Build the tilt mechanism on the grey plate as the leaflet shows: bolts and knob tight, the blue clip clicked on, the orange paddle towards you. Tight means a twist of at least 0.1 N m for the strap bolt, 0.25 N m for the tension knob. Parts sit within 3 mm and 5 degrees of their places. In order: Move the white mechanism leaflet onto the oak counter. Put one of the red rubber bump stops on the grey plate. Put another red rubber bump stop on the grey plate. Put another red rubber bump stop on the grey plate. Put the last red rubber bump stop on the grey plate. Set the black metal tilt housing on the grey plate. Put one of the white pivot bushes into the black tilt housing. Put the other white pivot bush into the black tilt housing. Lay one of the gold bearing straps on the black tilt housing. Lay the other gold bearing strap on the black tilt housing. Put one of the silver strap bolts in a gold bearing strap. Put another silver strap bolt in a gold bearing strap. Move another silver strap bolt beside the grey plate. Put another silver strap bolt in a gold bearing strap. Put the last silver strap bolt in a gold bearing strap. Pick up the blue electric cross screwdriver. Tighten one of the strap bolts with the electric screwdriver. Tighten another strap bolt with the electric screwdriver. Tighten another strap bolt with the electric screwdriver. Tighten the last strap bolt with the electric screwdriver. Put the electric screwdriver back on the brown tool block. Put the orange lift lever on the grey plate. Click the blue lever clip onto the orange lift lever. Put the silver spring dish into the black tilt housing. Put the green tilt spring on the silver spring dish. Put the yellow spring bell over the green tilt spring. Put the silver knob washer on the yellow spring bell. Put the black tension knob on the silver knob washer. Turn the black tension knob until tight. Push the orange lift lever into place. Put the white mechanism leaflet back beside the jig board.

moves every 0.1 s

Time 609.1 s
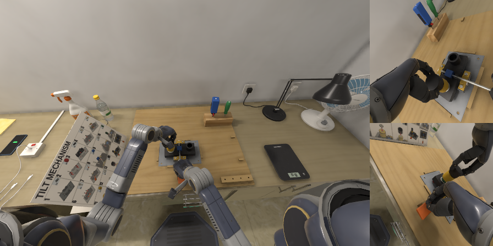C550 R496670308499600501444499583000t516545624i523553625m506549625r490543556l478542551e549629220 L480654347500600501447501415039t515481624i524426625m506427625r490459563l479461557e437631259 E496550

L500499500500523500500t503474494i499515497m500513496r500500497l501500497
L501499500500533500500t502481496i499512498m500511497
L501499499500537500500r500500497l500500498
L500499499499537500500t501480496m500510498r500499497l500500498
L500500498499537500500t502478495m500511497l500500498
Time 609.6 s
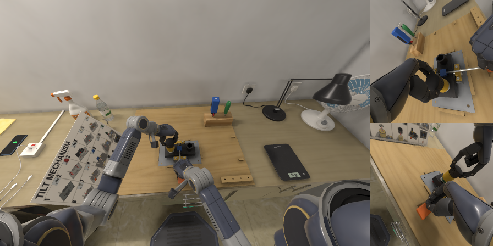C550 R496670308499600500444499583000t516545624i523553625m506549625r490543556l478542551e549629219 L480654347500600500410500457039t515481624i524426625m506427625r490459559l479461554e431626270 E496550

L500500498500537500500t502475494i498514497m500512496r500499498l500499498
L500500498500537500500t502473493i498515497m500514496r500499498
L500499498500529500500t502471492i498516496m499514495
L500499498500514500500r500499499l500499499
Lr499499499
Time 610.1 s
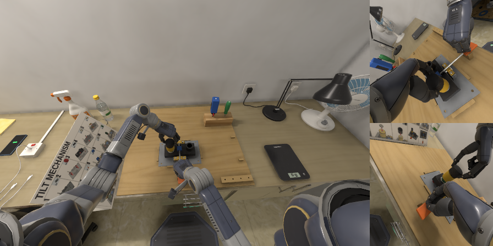C550 R495670307499600500444499583000t516545624i523553625m506549625r490543556l478542551e549628219 L480654346501600501400501510038t515480624i523426625m505428625r490458556l478460552e429618282 E496550

hold
hold
L500499499499508500500
L500499499499515500500
L500499498500518500500
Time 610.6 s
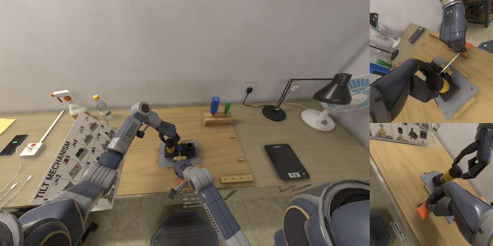C550 R496670308499600501444499583000t516545624i523553625m506549625r490543556l478542551e549628219 L480654347501600500402501521038t515480624i523427625m505428625r489457556l478459551e430615286 E496550

L499499498500519500500
L499499498500519501500
L500499498500518501500
L499499498500518500500
L499499498500519500500
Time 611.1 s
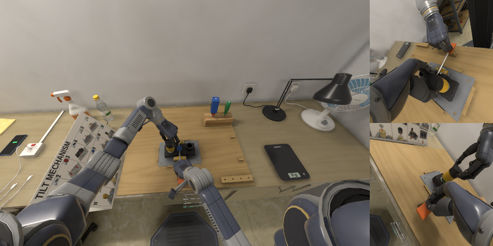C550 R495670307499600500444499583000t516545624i523553625m506549625r490543556l478542551e549628219 L480654346501600500415501553038t515480624i523427625m505428625r489457556l478459551e432608294 E496550

L499499499500519501500e507483516
L499499499500518501500
L499499498500518500500
L499499498500519500500
L499499498500519501500
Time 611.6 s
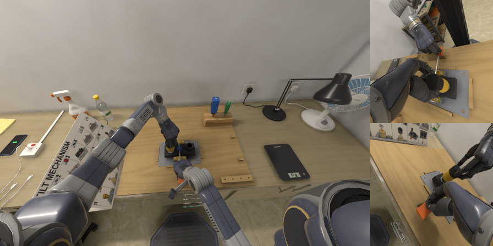C550 R495670307499600500444499583000t516545624i523553625m506549625r490543556l478542551e549628219 L481654346501600500438501579038t515480624i523427625m505428625r489457556l478459551e437601301 E496550

L499499499500517501500
L498499499500511501500
hold
hold
L499499499500500500500
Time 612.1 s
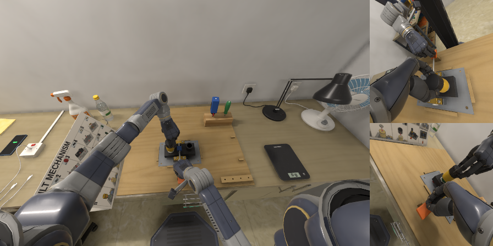C550 R495670307499600501444499583000t516545624i523553625m506549625r490543556l478542551e548628219 L481654347501600500452500588038t515480624i523427625m505428625r489457556l478459551e441598303 E496550

hold
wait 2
L500499499500500500500
Lt501472492m501513496r500499500l500499500
hold
hold
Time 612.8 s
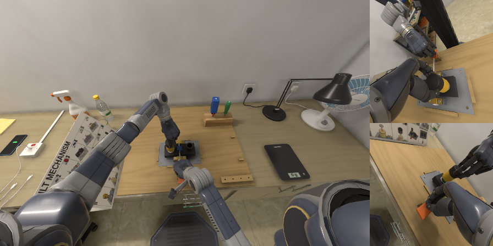C550 R495670308499600501444499583000t516545624i523553625m506549625r490543556l478542551e549628219 L481654347501600500452501588038t516480624i523427625m505428625r490457556l478458551e441598304 E496550

Lt500473493i499515497
Lt500487498i499507499m500506499
Lt500501500i499500500m499500500
Lt500502500i500498500m500499500
Lt500502500i500497500m500497500
Lt500503500i500496500m500496500
L500500499t500507500i500493500m501492500r500502502l501501502
Lt500506500i500495500r500501503l500501503
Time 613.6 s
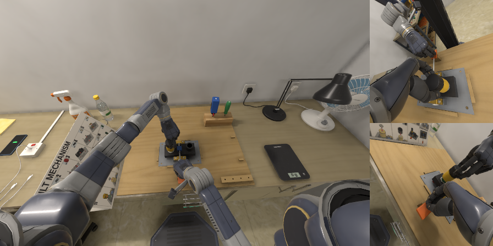C550 R496670308499600501444499583000t516545624i523553625m506549625r490543556l478542551e549628219 L481654347501600500452501588049t515486625i523421626m505422626r490457556l478458552e441597304 E496550

Lt500503500r500502507l501502505
Lr500500504l500500503
Lr500500503l501501505
Lr500500502l501501503
Ll501501503
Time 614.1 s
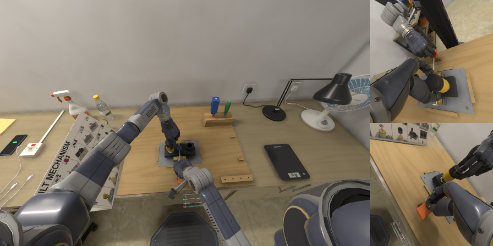C550 R496670308499600501444499583000t516545624i523553625m506549625r490543556l478542551e549628219 L481654347501600500452501588056t515489625i523418626m506418626r490459563l478460558e441598304 E496550

Lr500500502
Lr500500502
hold
L499500499500494501500r500501501
L498499499500485501500
L498499499500477500500
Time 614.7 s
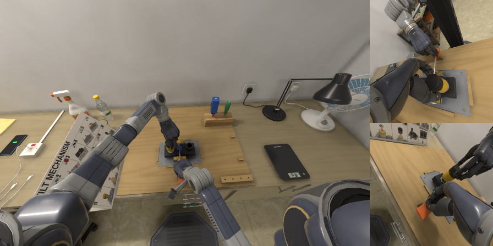C550 R495670308499600501444499583000t516545624i523553625m506549625r490543556l478542551e549628219 L480654347500600500440500580056t515489625i523418626m506418626r490460566l479461560e439600302 E496550

L499500499500471500500
L500500499500468500500
L500500499500468500500
L500499499500476500500
L501499499500489500500
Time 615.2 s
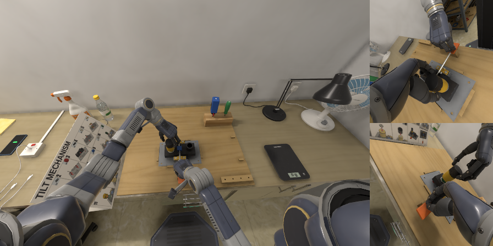C550 R496670308499600501444499583000t516545624i523553625m506549625r490543556l478542551e549629219 L480654346500600500408500540056t515489625i523418626m506418626r490460566l479461560e431611291 E496550

hold
hold
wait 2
Lt500495500i500505500m500505500
hold
Lt500495500i500505500m500505500
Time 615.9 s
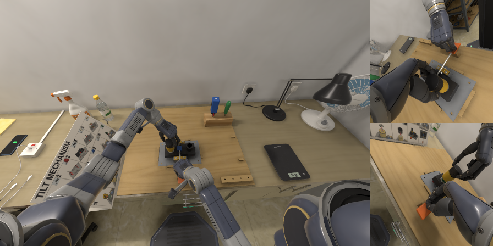C550 R496670308499600501444499583000t516545624i523553625m506549625r490543556l478542551e549629219 L480654346500600500408500540047t515485625i523422626m506422626r490460566l479461560e431611291 E496550

Lt500496500i500505500m500505500
Lt500496500i500505500m500506500
Lt500496500i500506500m500500499
Lt499500500i500501500m500501500
L499500500t500489498i500506499m500507498r500500499l500500499
